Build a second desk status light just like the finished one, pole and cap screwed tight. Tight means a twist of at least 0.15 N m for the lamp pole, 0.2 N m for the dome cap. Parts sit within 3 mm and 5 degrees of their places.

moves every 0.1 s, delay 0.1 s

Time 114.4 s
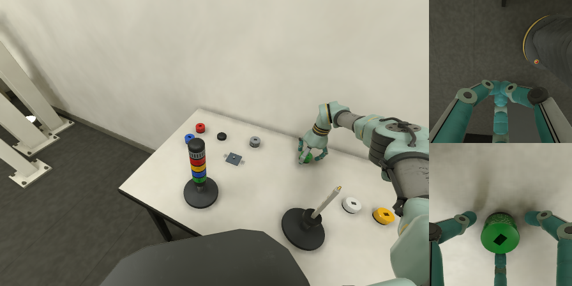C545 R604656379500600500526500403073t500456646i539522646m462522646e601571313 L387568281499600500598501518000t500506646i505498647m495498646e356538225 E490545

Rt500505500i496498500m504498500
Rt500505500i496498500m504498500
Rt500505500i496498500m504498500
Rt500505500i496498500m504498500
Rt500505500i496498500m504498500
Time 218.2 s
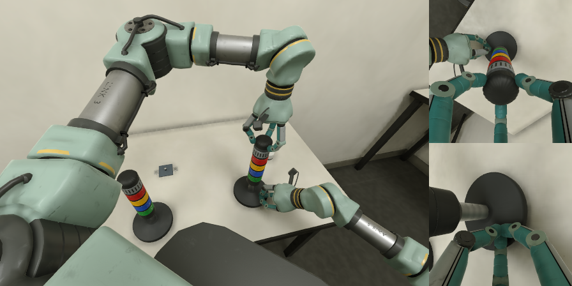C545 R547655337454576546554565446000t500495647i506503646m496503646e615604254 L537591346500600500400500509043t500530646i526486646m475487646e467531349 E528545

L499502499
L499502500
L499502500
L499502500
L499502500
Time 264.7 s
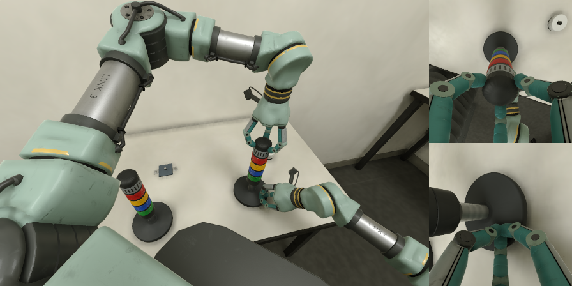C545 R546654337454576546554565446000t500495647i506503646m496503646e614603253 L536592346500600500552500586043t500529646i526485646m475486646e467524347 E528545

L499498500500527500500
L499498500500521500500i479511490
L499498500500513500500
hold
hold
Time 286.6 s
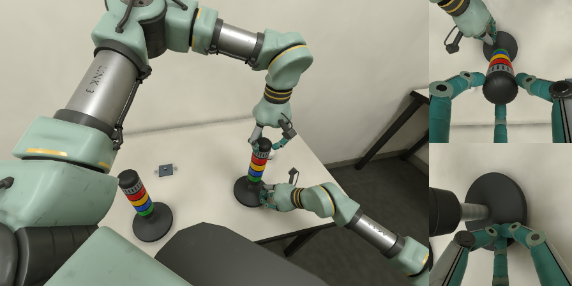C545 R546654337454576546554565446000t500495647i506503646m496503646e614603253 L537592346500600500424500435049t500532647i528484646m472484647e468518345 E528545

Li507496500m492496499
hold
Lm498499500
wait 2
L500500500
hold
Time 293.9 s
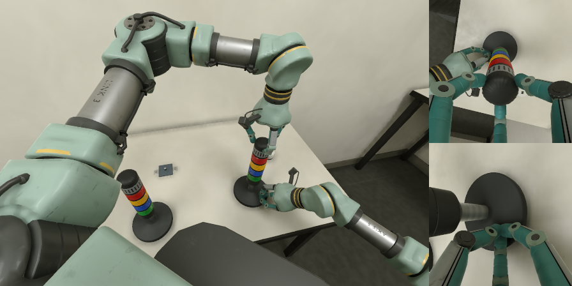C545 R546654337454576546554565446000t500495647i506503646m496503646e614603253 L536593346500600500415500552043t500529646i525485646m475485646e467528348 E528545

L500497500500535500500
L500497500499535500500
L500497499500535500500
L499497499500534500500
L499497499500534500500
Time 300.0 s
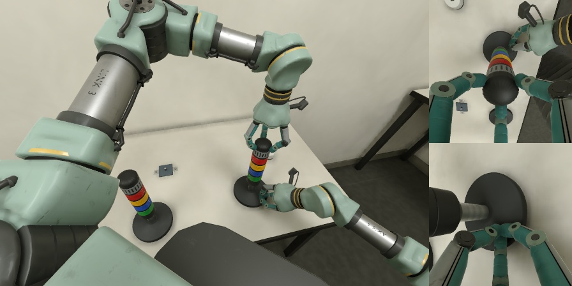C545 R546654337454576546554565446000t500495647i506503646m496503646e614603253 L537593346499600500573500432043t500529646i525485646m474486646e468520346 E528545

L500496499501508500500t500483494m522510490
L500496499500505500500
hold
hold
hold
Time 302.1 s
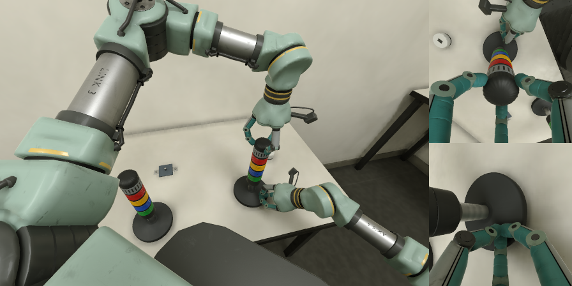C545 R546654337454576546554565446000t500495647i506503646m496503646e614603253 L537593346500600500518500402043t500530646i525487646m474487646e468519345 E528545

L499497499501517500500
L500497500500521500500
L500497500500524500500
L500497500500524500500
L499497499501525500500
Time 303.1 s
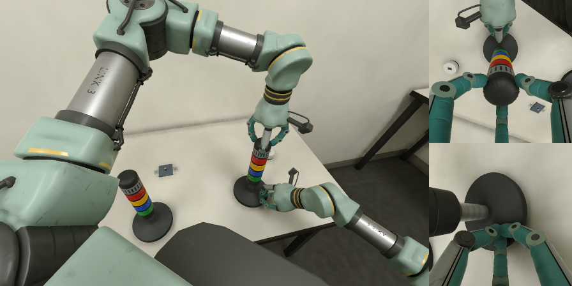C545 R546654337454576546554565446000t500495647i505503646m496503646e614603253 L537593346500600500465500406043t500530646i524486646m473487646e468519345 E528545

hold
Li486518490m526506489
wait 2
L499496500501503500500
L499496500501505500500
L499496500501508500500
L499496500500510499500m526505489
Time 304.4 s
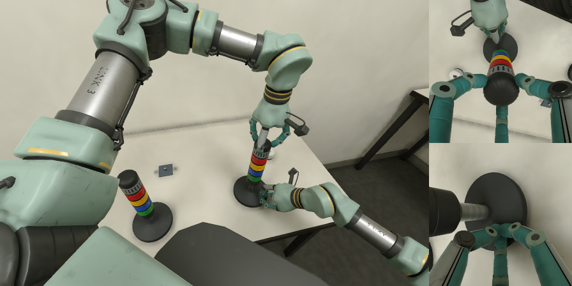C545 R546654337454576546554565446000t500495647i506503646m496503646e614603253 L537593346500600500452500412043t500530647i524486646m473487646e468519345 E528545

Lt499482493i487519491m527504489
hold
hold
L498497500500504500500
L498497500500506500500
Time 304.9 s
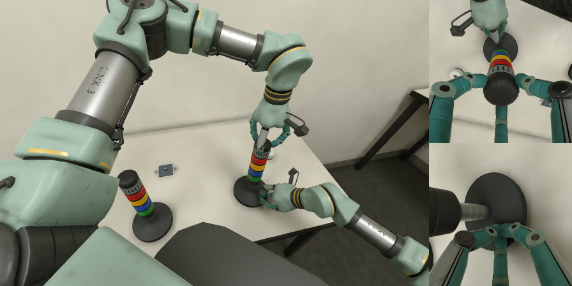C545 R546654337454576546554565446000t500495647i506503646m496503646e614603253 L537593346500600500452500412043t500530646i524486646m473486646e468519345 E528545

L499497500500510500500
L499497500501512500500
L499497499501514500500
L500497499501514500500t499482493i486521490m524504490
L500497499500513500500
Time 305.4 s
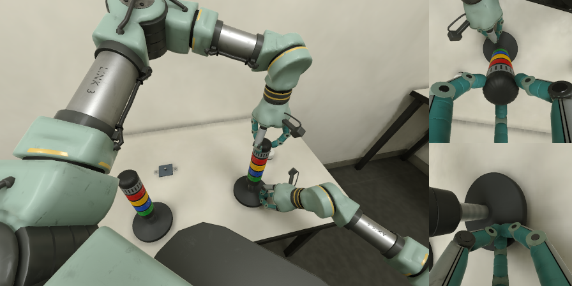C545 R546654337454576546554565446000t500495647i506503646m496503646e614603253 L537593346500600500441500419042t500530646i524484646m475487646e468518345 E528545

L500497499500511500500
Lt499482493i487524490m525503490
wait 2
Lt499486495i488516492m517506493
Lt500495498i496506498m507501498
Lt500501500i501500500m500499500
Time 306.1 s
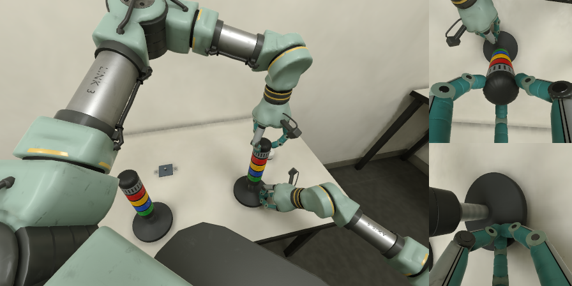C545 R546654337454576546554565446000t500495647i506503646m496503646e614603253 L537593346500600500434500425042t500530647i524484646m475487646e468518345 E528545

Lt500502500i503500500m499498500
Lt500503500i503499500m498498500
Lt500503500i504499500m498498500
L499499499t500511500i511495500m490492500
Lt500518500i517492500m484489500
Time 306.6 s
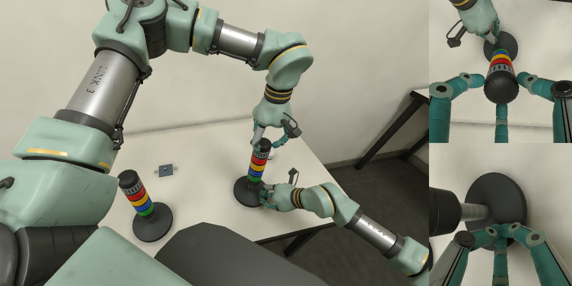C545 R546654337454576546554565446000t500495647i506503646m496503646e614603253 L537592346500600500432500426050t500534647i527482646m471485647e468518345 E528545

Li515493500
hold
hold
Li502499500
Lm499499500
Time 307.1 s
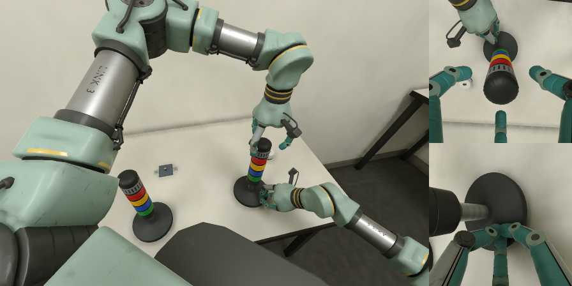C545 R546654337454576546554565446000t500495647i506503646m496503646e614603253 L537592346500600500432500427088t500552647i545474646m455474647e468518345 E528545

Li501500500
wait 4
L499500500
hold
hold
R502502497 L499496500
R504499495 L499492500
R507494492 L499486500
R508487489 L499482499
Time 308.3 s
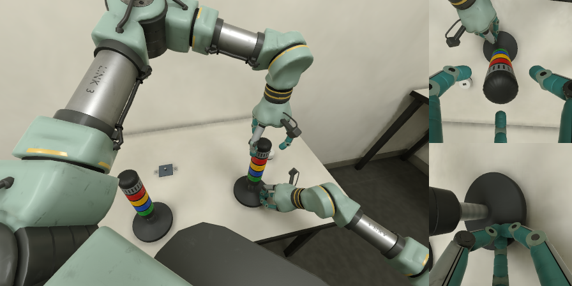C545 R547654336454576546554565446000t500495647i506503646m496503646e614603253 L537592346500600500432500427088t500552647i545474646m455474647e468518344 E528545

R509481489 L499478499500500499500
R510480488499500499500 L499478499
R509482489 L499480499
R507485490 L499484499
R505489493 L499488500
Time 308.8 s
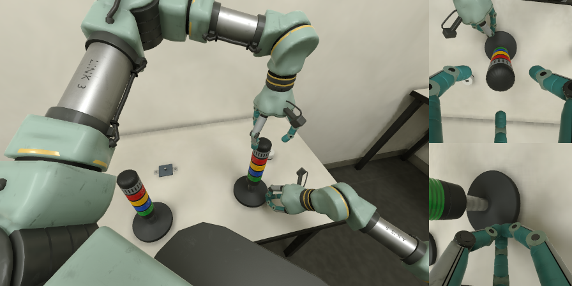C545 R551648332455577545554564445000t500495646i506503646m496504647e619599249 L537584345500600500432501427088t500552647i545474646m455474647e467513343 E528545

R504493496 L499492500
hold
R501497499
hold
hold
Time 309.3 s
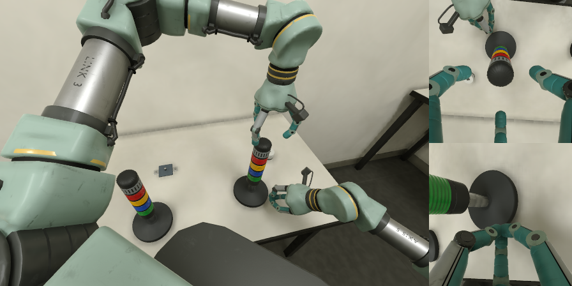C545 R552646330455577545554564445000t500495646i506503646m496504647e621597248 L537581346500600500432501427088t500552647i545474646m455474647e466512342 E528545

hold
R502495497t500531476i465480464m536478461 L499496499t500504500i504498500m497498500
R505490494t500514489i480488482m521486480 L498493498t500513500i511494500m489493500
R509482491t500481501i513508500m489505499 L497488498t500514500i512493500m488493500
R511477488t500453501i542524501m459522501 L496484498i509495500
R514472486t500449501i541525503m454527501 L496480497
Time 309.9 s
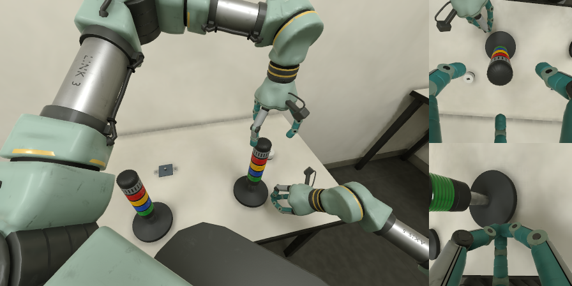C545 R554643329455577545554564445000t500492645i507503644m495503645e623596247 L536579345500600500432500426109t500563647i554469647m446469647e466511342 E528545

R516470484i533520500m464521500 L496478496m498499500
R516470484 L496478496499500500500
R514471485i507504499 L496479497
R511475487 L496482497
R509479489501499501500 L496486498
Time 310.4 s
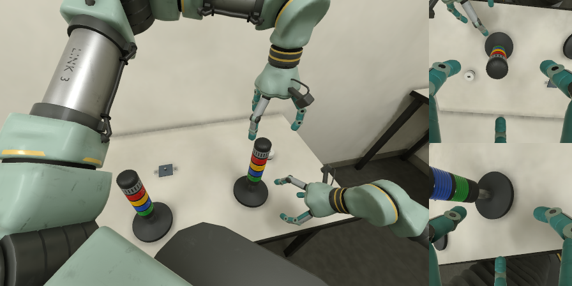C545 R560632323455577545554564445101t500441647i550529647m449529647e629588241 L535571344500600500432500427118t500567647i558467647m442467647e464506339 E528545

R506485492 L497490498
R503490495 L497493499
R501494497500500500500
hold
R499498499
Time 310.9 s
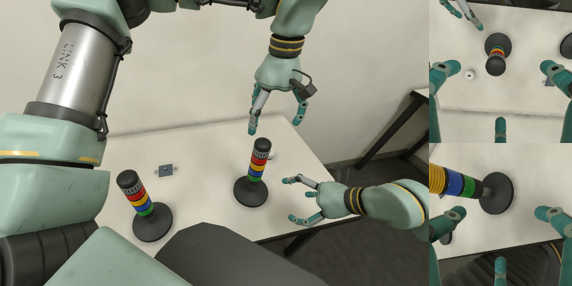C545 R563626320454576546554565446103t500441647i551530647m449530647e632585237 L534567343500600499432500427118t500567647i558467647m442466647e463504338 E528545

hold
hold
hold
hold
hold
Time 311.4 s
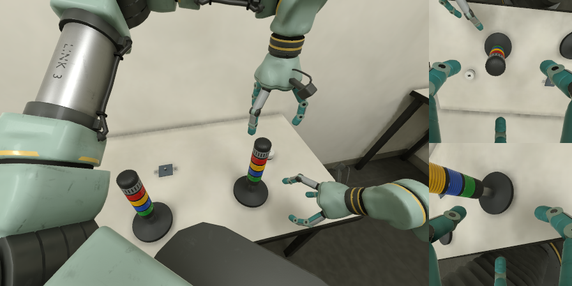C545 R563625320454576546554564446103t500441647i551530647m449530647e632584237 L534567343500600499432500427118t500567647i558467647m442466647e463504338 E528545

hold
L499499499
hold
hold
hold
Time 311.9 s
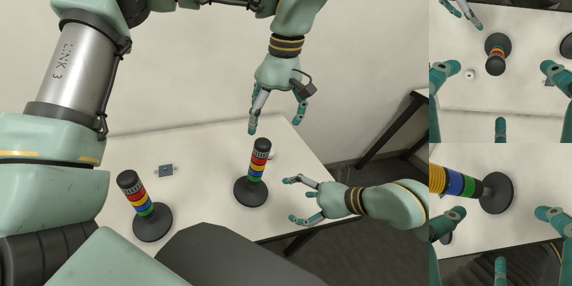C545 R563625320454576546554564446103t500441647i551530647m449530647e632584237 L534567343500600499432500427118t500567647i558467647m442466647e463504338 E528545

done
